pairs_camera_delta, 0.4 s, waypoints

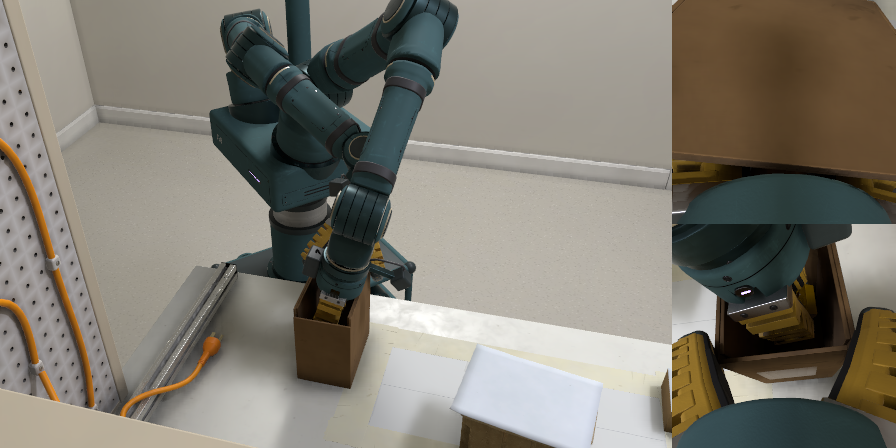R 10 72 1046, -20 92 -33, -97 -13 22, 76. L -9 137 1029, -22 76 61, -27 55 -79, 27. Camera 787, -1 -82 -57

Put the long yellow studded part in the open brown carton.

R: position x=+0 y=+0 z=+0 grip=-10 | L: position x=+0 y=-1 z=+0 grip=+19
